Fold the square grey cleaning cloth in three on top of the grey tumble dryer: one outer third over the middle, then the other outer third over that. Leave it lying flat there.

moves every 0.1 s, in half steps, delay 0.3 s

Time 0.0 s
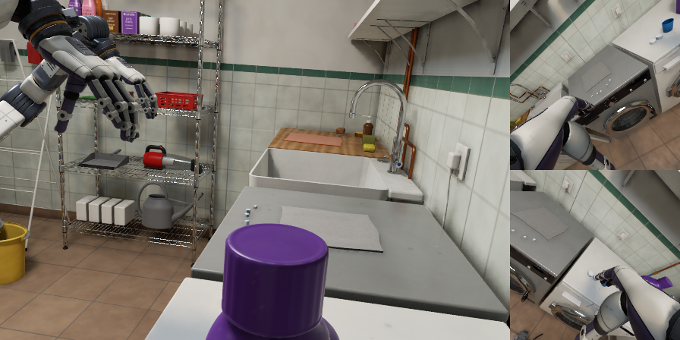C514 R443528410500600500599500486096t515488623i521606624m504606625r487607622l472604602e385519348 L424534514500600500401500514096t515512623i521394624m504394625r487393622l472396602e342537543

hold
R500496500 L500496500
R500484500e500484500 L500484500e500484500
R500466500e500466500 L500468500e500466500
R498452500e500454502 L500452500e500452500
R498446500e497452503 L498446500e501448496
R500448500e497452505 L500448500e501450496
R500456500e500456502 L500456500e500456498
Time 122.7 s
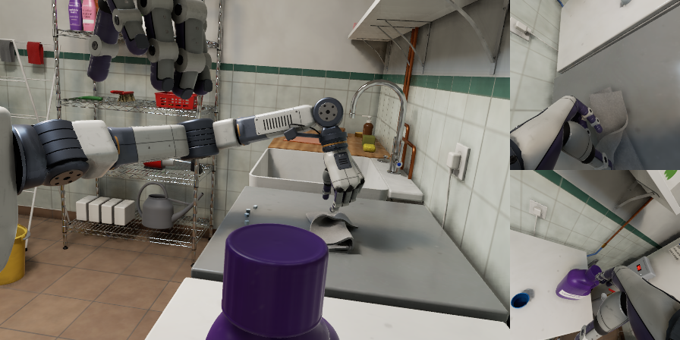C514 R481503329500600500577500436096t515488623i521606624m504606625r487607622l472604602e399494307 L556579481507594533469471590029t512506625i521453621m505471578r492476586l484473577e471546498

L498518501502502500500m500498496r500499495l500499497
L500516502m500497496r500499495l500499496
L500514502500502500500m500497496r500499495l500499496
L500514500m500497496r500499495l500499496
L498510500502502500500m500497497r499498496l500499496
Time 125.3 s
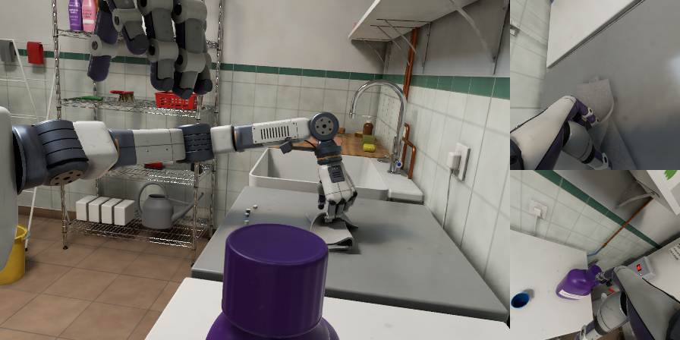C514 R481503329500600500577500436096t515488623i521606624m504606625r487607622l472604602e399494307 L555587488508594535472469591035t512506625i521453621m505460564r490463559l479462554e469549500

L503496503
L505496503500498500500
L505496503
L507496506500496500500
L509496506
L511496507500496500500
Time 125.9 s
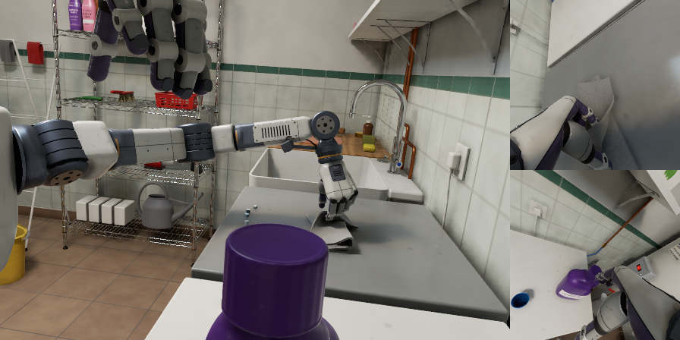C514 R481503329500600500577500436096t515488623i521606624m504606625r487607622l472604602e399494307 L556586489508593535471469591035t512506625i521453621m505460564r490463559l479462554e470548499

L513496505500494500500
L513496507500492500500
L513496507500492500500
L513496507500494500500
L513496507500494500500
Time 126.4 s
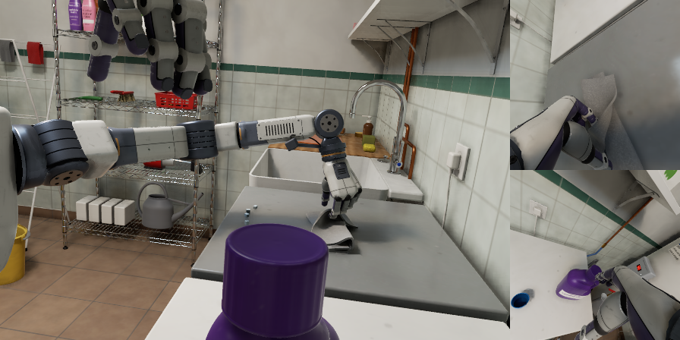C514 R481503329500600500577500436096t515488623i521606624m504606625r487607622l472604602e399494307 L558585490506594535467469589035t512506625i521453621m505460564r490463559l479462554e472546498

L511498505500492500500
L510498502
L506498501500496500500
hold
hold
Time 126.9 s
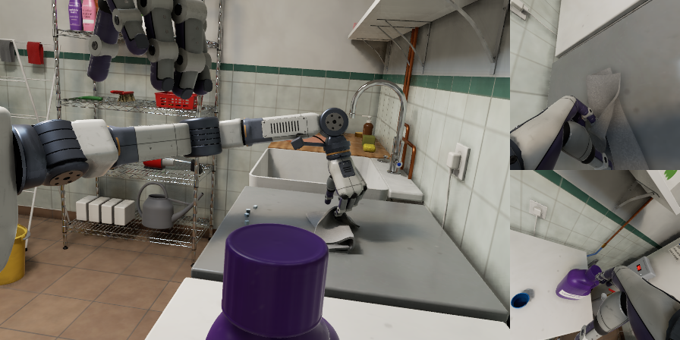C514 R481503329500600500577500436096t515488623i521606624m504606625r487607622l472604602e399494307 L561585492504594535462469587035t512506625i521453621m505460564r490463559l479462554e474543496

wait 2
L496500501
L493500503
L489500502
L490500500498498500500
L487500501
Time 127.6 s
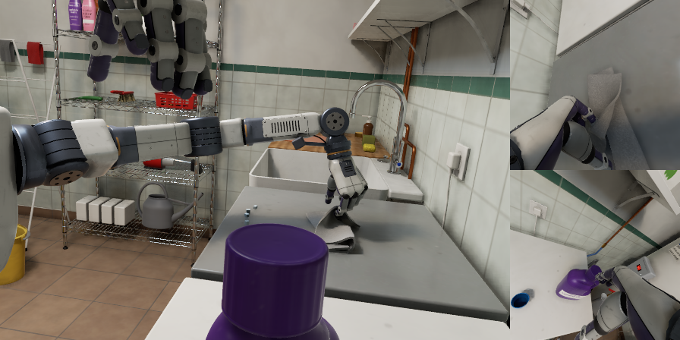C514 R481503329500600500577500436096t515488623i521606624m504606625r487607622l472604602e399494307 L561585492503594535461469587035t512506625i521453621m505460564r490463559l479462554e474544496

L485500503498496500500
L485500503
L485500501498496500500
L484502500498496500500
L484504500499496498500
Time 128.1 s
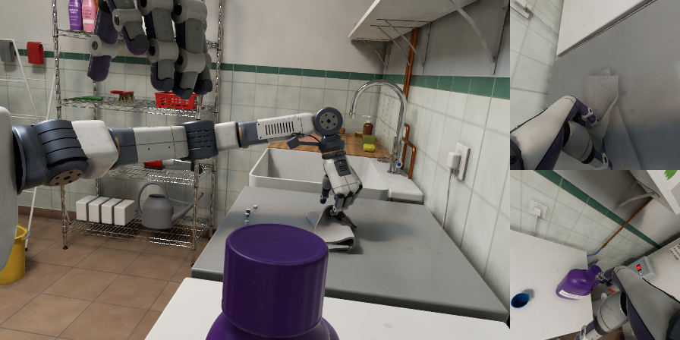C514 R481503329500600500577500436096t515488623i521606624m504606625r487607622l472604602e399494307 L558585492503594534459470586035t512506625i521453621m505460564r490463559l479462554e470547499

L484506500499496498500
L484510500498494500500
L486512499498494500500
L486512499498494500500
L490508498498496500500
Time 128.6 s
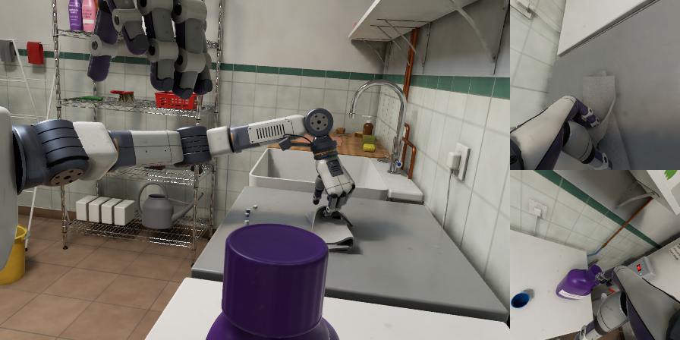C514 R481503330500600500577500436096t515488623i521606624m504606625r487607622l472604602e399494307 L553586492503595533455472585035t512506625i521453621m505460564r490463559l479462554e466552502

L492508498498496500500
L496504499
L498502500
hold
hold
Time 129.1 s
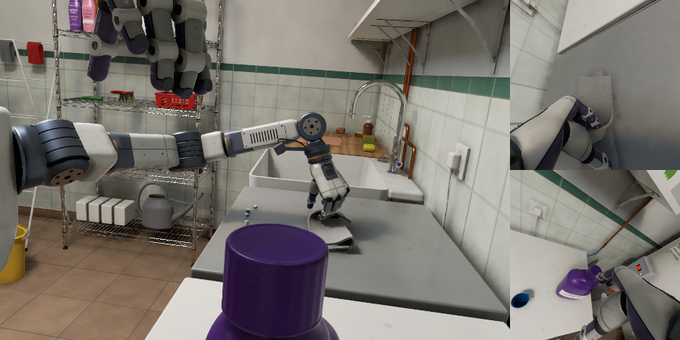C514 R481503329500600500577500436096t515488623i521606624m504606625r487607622l472604602e399494307 L551588492502595531452474583035t512506625i521453621m505460564r490463559l479462554e463555503

Lt516516495
Lt515523491
Lt516519491
Lt517510493
Lt515503496
Lt514502496
Lt516502494
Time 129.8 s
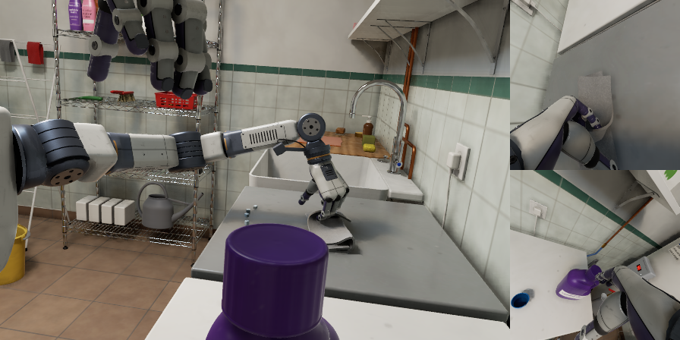C514 R481503329500600500577500436096t515488623i521606624m504606625r487607622l472604602e399494307 L551588492502595531452474583056t531527616i521453621m505460564r490463559l479462554e463555503

Lt516501493
Lt516501492
Lt514500493
Lt510500495
Lt509499495
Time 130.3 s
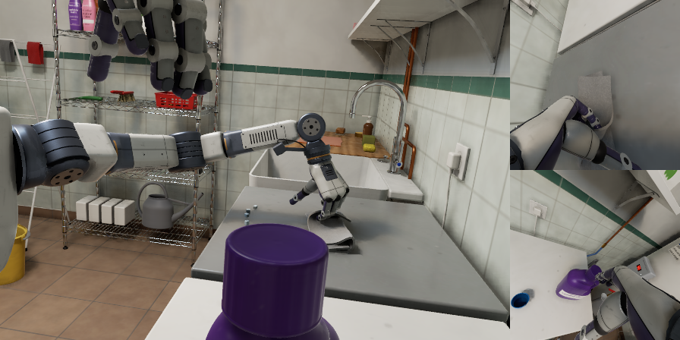C514 R481503329500600500577500436096t515488623i521606624m504606625r487607622l472604602e399494307 L551588492502595531452474583056t558527609i521453621m505460564r490463559l479462554e463555503

Lt505501496
L500500498
L503500495503502503500
L508500492509504504500
L511498490513504507500
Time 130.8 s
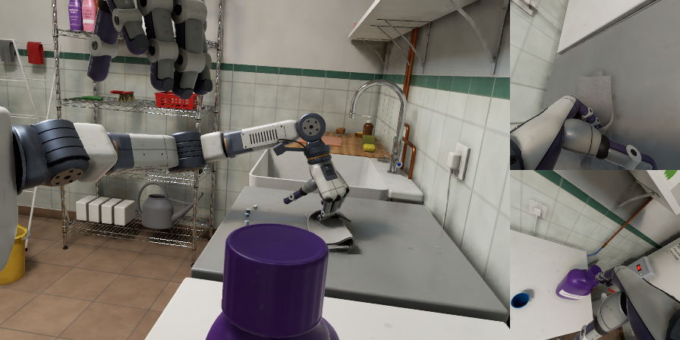C514 R481503329500600500577500436096t515488623i521606624m504606625r487607622l472604602e399494307 L551588492502595531452474583055t574526601i521453621m505460564r490463559l479462554e463555503

L514498493515504508500
L516498493515504508500
L517500496517504508500
L519500496517502508500
L519500498515502508500
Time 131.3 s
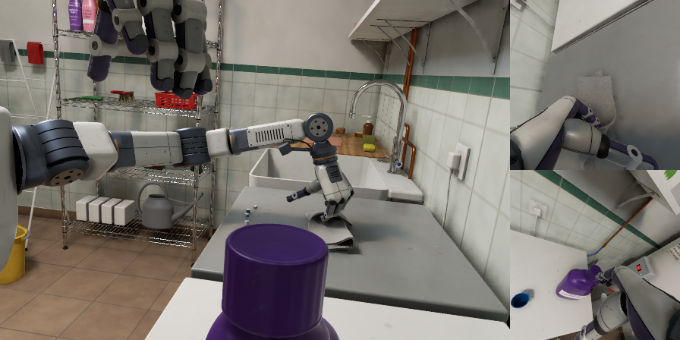C514 R481503329500600500577500436096t515488623i521606624m504606625r487607622l472604602e399494307 L553588490499592540456464582055t574526601i521453621m505460564r490463559l479462554e468550500

L516498500513502507500
L512498503
L505500503504500501500
hold
hold
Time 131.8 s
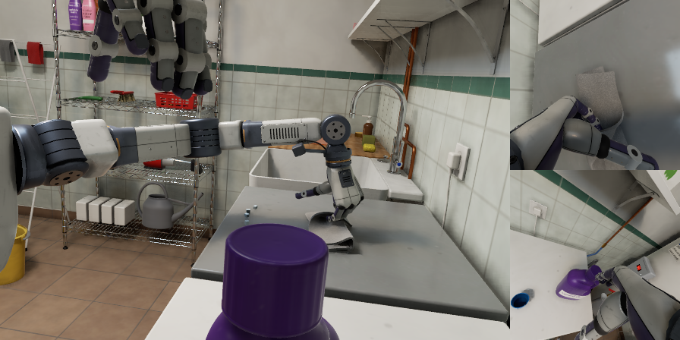C514 R481503329500600500577500436096t515488623i521606624m504606625r487607622l472604602e399494307 L558587490493586551461451578055t574526601i521453621m505460564r490463559l479462554e475543495

hold
L500500502503500503500
L501502504505500503500
L503502507505500503500
L502502509505498503500
L502500511504496501500
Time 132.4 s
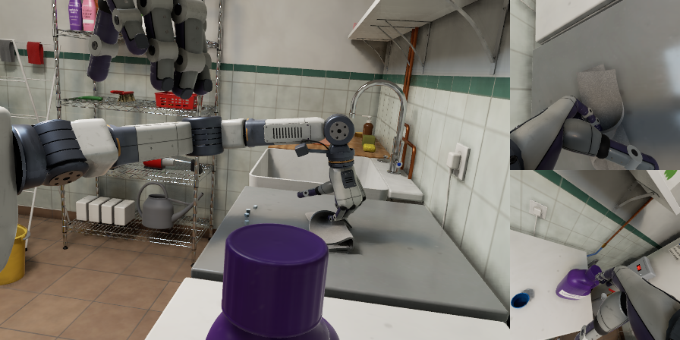C514 R481503329500600500577500436096t515488623i521606624m504606625r487607622l472604602e399494307 L558587491492584553461449576055t574526601i521453621m505460564r490463559l479462554e476542494

L501498513500494500500
L499490514495488497500
L496484516491484496500
L494482515489484493500
L492484515487484493500
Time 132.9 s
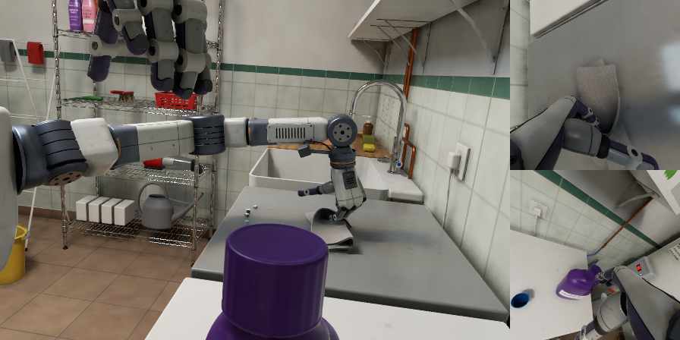C514 R481503329500600500577500436096t515488623i521606624m504606625r487607622l472604602e399494307 L558587494490583554459446574055t574526601i521453621m505460564r490463559l479462554e476541493

L491488512485484492500
L491490512485486492500
L491492512485488492500
L491492510485490492500
L494496507491494496500
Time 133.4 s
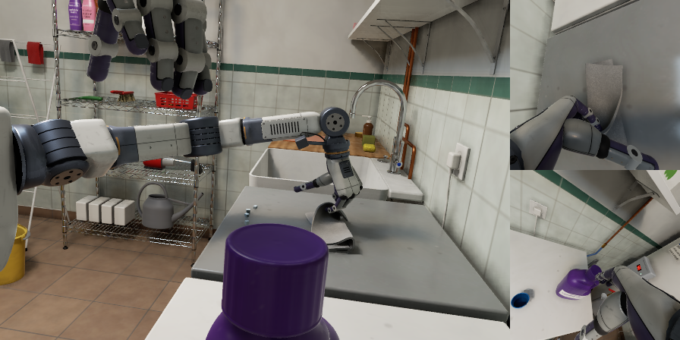C514 R481503329500600500577500436096t515488623i521606624m504606625r487607622l472604602e399494307 L556584497488589543445458572055t574526601i521453621m505460564r490463559l479462554e472545497

hold
hold
hold
hold
hold
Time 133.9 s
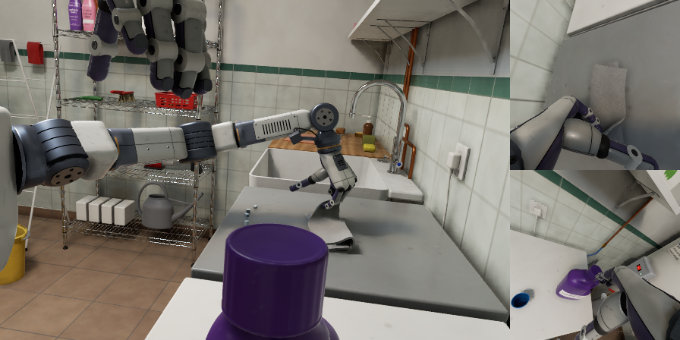C514 R481503329500600500577500436096t515488623i521606624m504606625r487607622l472604602e399494307 L555582498489593535440466572055t574526601i521453621m505460564r490463559l479462554e470548499

hold
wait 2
Li500489503m501500508r500500508l501500507
Li500490503m501499509
Li500489502m500499509r499500509l500500507
Li500489502m500498509r499499509l499499508
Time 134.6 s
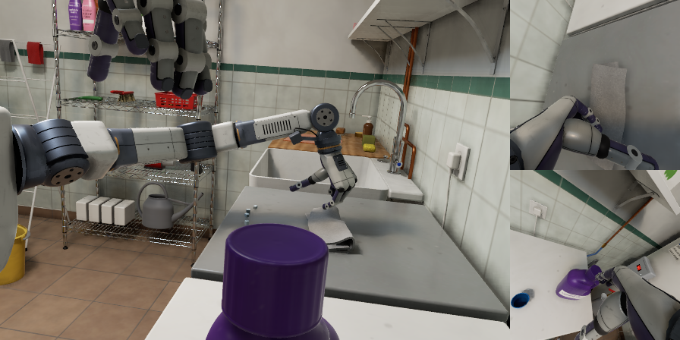C514 R481503329500600500577500436096t515488623i521606624m504606625r487607622l472604602e399494307 L555582498489593535440466572055t574526601i521452621m505460564r490463559l479462555e470548499

Li500491501m500497509r499498509l499499508
Lm500497509r499497509l499498508
Li500498500m499496509r500496509l500497508
Lm499495509r500496509l500496508
Lm500494509r500495509l500495508
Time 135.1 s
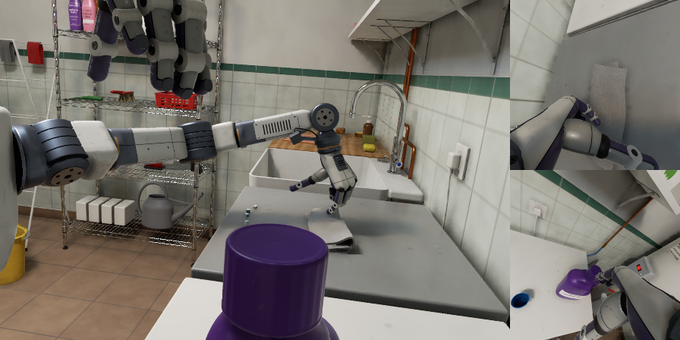C514 R481503329500600500577500436096t515488623i521606624m504606625r487607622l472604602e399494307 L555582498489593535440466572066t574526601i521434625m506457580r489461575l478462568e470548499

Lm500493509r499494509l499495507
Lm500495508r499493509l499494507
Lm500497506r500494508l499496506
Lm500499505r500495507l500497505
L501498496498494500500m500499505r500497505l500498504
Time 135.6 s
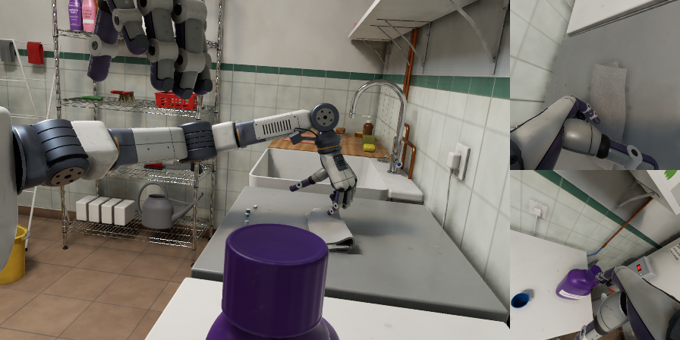C514 R481503329500600500577500436096t515488623i521606624m504606625r487607622l472604602e399494307 L555582498489593535440466572071t574526601i521433625m505448596r488454590l477455581e470548499

L501494488494488499500m500499505r500498505l500498504
L501492480492480498500m500498505r500499504l500498504
L500490473490476498500m500498505r500499504l500499504
L499490469488472497500m499498505r500498504l500499504
L500490465486470497500m499498505r500498504l500498504
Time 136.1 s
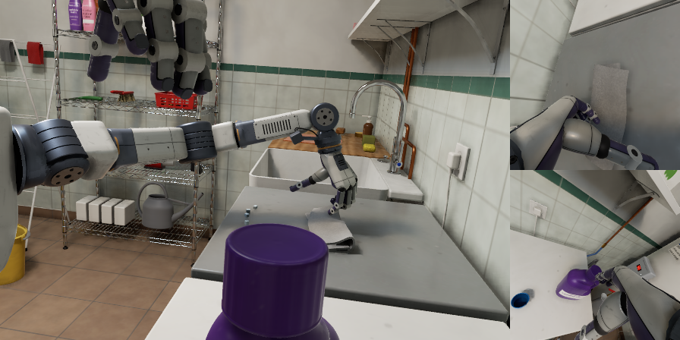C514 R481503329500600500577500436096t515488623i521606624m504606625r487607622l472604602e399494307 L555582497488594532436468569072t574526601i521433625m505446605r488447601l477450590e470549499

L500492463486466497500m500498505r500498504l500497504
L499494459485464494500m500498504r500498504l499497504
L498498456485464492500m500497504r500498504l499497503
L498500454485464492500m500497504r500498504l499497503
L498504454485464492500m500497504r500497504l500497503
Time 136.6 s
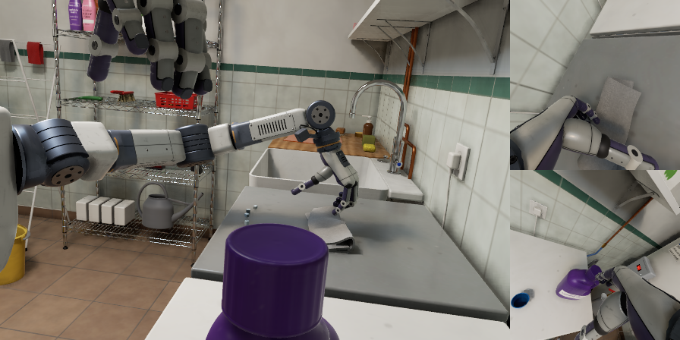C514 R481503329500600500577500436096t515488623i521606624m504606625r487607622l472604602e399494307 L555580487483597518418476552074t574526601i521433625m505442614r488444608l477447597e467552501

L500504455486464491500m500497504r500497504l500498503
L500506455486466489500m500497504r500497504l500497503
L500506457488468489500m500497504r500496504l499497503
L499508461490470489500m500497504r499496503l499497503
L498508465490474491500m500497503r499496503l499496502
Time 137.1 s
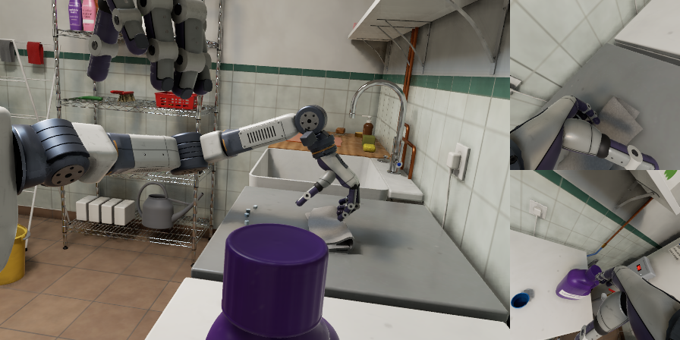C514 R481503329500600500577500436096t515488623i521606624m504606625r487607622l472604602e399494307 L555580475488599501404488526076t574526601i521433625m504437620r488440615l475442602e463558503

L498508467492478492500r499496503l499496502
L499508471494480492500r500497503l499496502
L499506479497486495500l499497502
L500504490499494498500l499497502
Ll499497502
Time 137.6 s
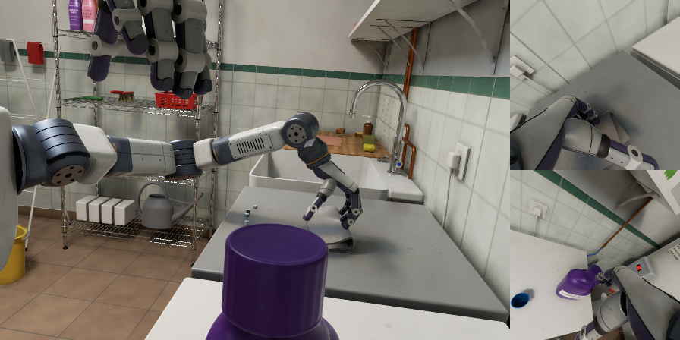C514 R481503330500600500577500436096t515488623i521606624m504606625r487607622l472604602e399494307 L555582465498600491400498503078t574526601i521433625m504433625r487433621l474436606e461561504

Ll500497501
hold
hold
L500504500498500500500
L502508500
L504510501498500500500
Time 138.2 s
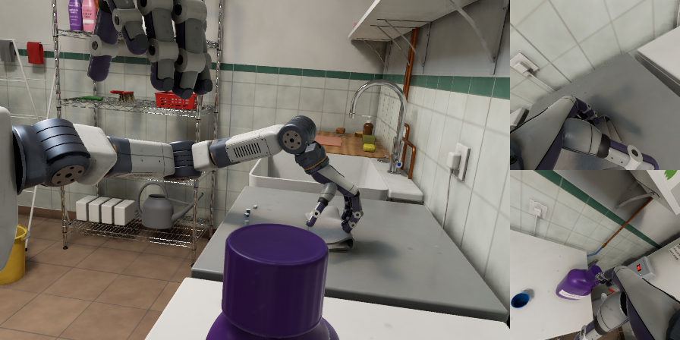C514 R481503329500600500577500436096t515488623i521606624m504606625r487607622l472604602e399494307 L555583463500599490400500498079t574526601i521433625m504433625r487432622l473430609e461561504

L504510501
L506510499
L509510498
L513508497
L513510497502500500500
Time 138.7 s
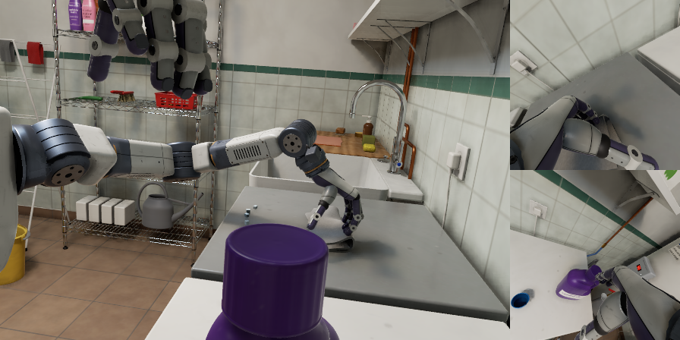C514 R481503329500600500577500436096t515488623i521606624m504606625r487607622l472604602e399494307 L556585463500599488400500498079t574526601i521433625m504433625r487432622l473430609e460562504

L515510497504500501500
L515510497506500499500
L513508497506500499500
L509510496506500499500
L507508497506500499500
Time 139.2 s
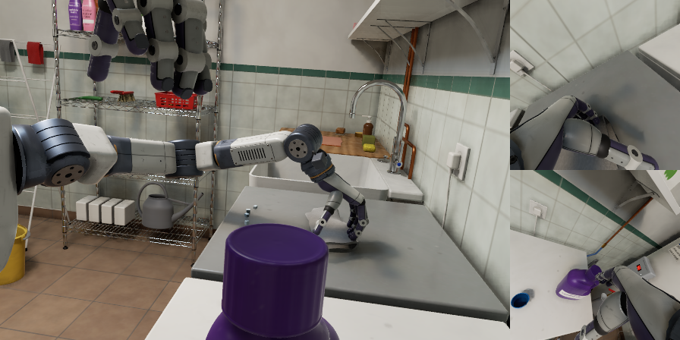C514 R481503329500600500577500436096t515488623i521606624m504606625r487607622l472604602e399494307 L560587463500600491400500499079t574526601i521433625m504433625r487432622l473430609e463559503

L505508497508500500500
L502506499
L500504498506500501500
L500504500
hold
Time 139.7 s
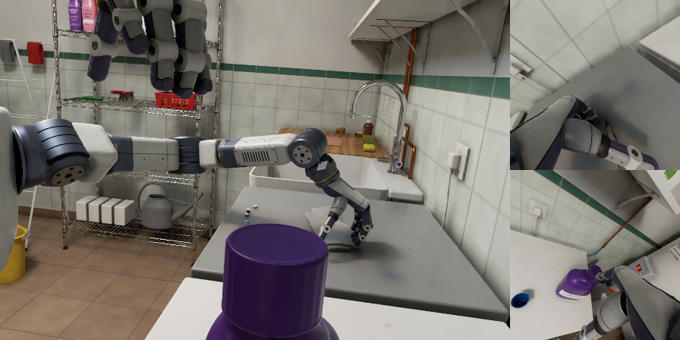C514 R481503329500600500577500436096t515488623i521606624m504606625r487607622l472604602e399494307 L561589462500600497400500499079t574526601i521433625m504433625r487432622l473430609e465557502

hold
L500500500
hold
L500496500
L500490500
L500482502
L499478504498500500500
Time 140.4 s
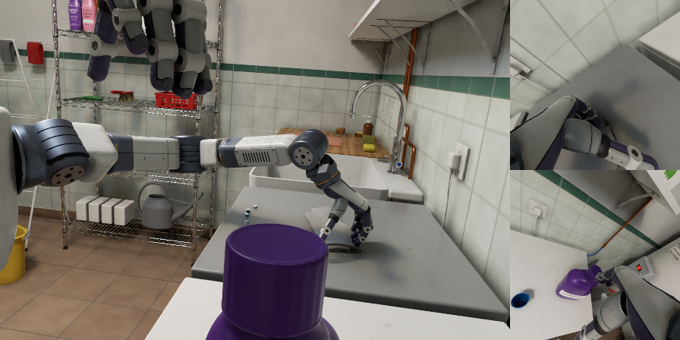C514 R481503329500600500577500436096t515488623i521606624m504606625r487607622l472604602e399494307 L561590462500600498400500499079t574526601i521433625m504433625r487432622l473430609e465556502

L501480506
L500484508498500500500
L499486514496500499500
L496490526494500501500
L492494541494500501500
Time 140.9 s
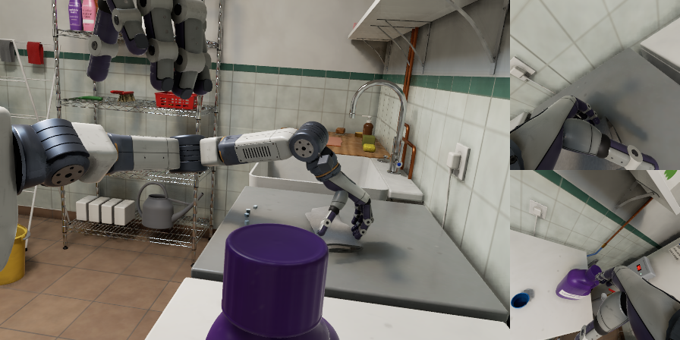C514 R481503329500600500577500436096t515488623i521606624m504606625r487607622l472604602e399494307 L561585463500600497400500499079t574526601i521433625m504433625r487432622l473430609e465556502

L491498557494500501500e477524511
L491498566494500499500
L489500563494500501500
L491500545
L497500522498500500500
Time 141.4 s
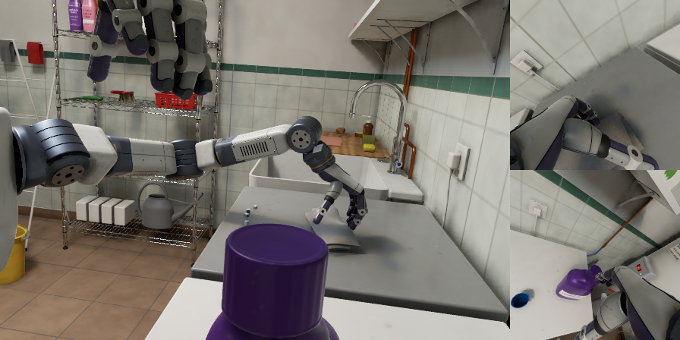C514 R481503329500600500577500436096t515488623i521606624m504606625r487607622l472604602e399494307 L559583474500600492400500499079t574526601i521433625m504433625r487432622l473430609e461562504

hold
L500500500
hold
hold
L500504498
L503508497
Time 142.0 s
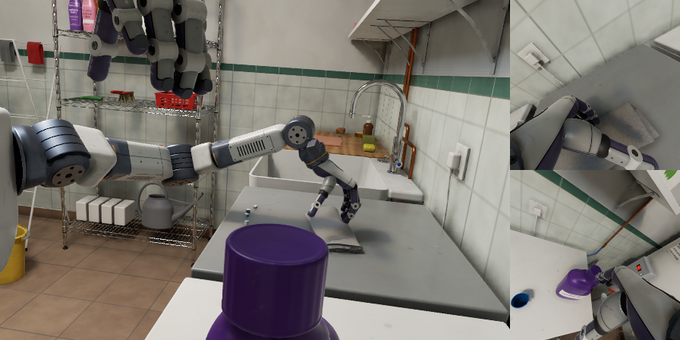C514 R481503329500600500577500436096t515488623i521606624m504606625r487607622l472604602e399494307 L558583480500599490400500499079t574526601i521433625m504433625r487432622l473430609e459564504

L503512497
L503514497
L503516495
L505516495
L507514496504500501500
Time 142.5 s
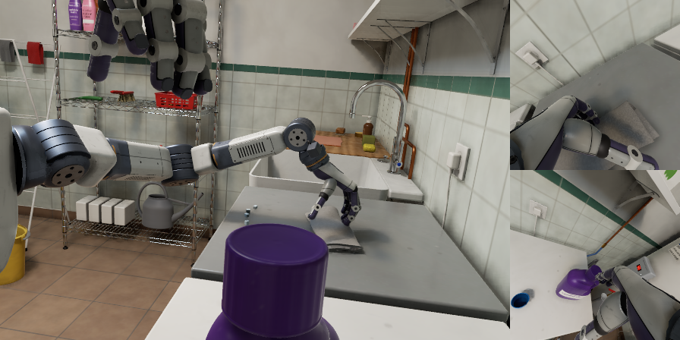C514 R481503329500600500577500436096t515488623i521606624m504606625r487607622l472604602e399494307 L559585480500599490400500499079t574526601i521433625m504433625r487432622l473430609e459565504

L507514496506500501500
L505512495506500499500
L503510497506498499500
L502506499
hold
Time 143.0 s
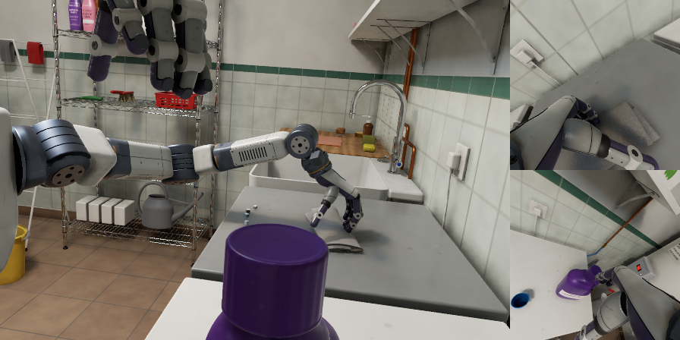C514 R481503329500600500577500436096t515488623i521606624m504606625r487607622l472604602e399494307 L560589478500600493400500499079t574526601i521433625m504433625r487432622l473430609e460564504

hold
L500500500
hold
L500498500
L500494500
L500488500
L500482502
L499482504
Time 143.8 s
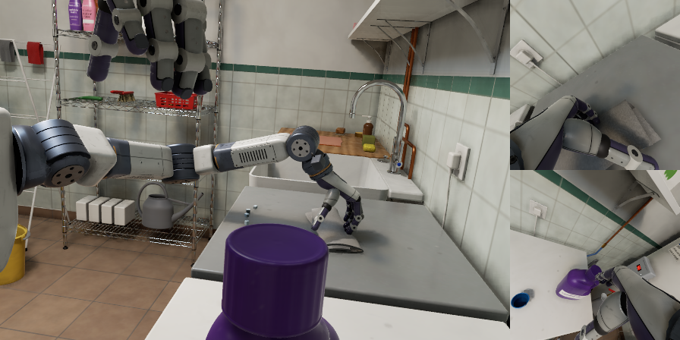C514 R481503329500600500577500436096t515488623i521606624m504606625r487607622l472604602e399494307 L560589478500600495400500498078t574526601i521433625m504433625r487432622l473430609e460563504

L499484506
L500486510
L501488515500502500500
L499490531502502500500
L495492554504504501500
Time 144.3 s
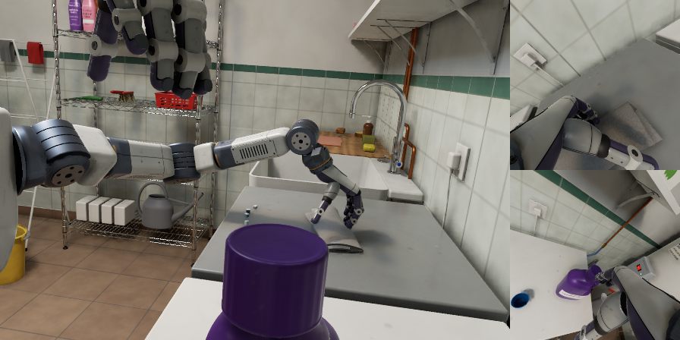C514 R481503329500600500577500436096t515488623i521606624m504606625r487607622l472604602e399494307 L560585480500600495400500498079t574526601i521433625m504433625r487432622l473430609e460563504

L495492575504506499500e488504506
L494496585504506499500
L493498585506506499500
L492500576506506501500
L493498556504504501500
